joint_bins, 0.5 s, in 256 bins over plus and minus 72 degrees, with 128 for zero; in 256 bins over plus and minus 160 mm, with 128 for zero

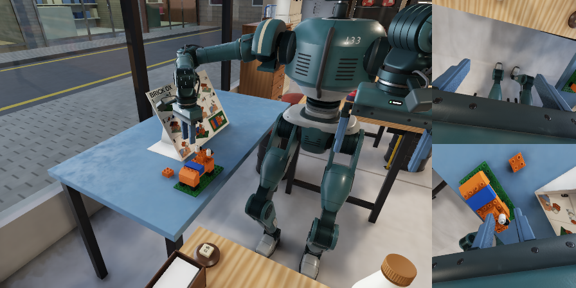R joints 47 74 -52 116 -102 90 58, 382 -353 155, 0 0 -100, -35 -94 -1, 33. L joints 85 30 -61 84 83 -116 51, 512 169 332, 0 0 -100, 0 -100 0, 110. Torso joints 350. Base. Camera 991 117 575, -74 -44 -50, -51 86 0

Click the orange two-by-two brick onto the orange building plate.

129 125 130 116 128 130 153 96 128 128 128 128 128 128 128 255 128 128 128 128
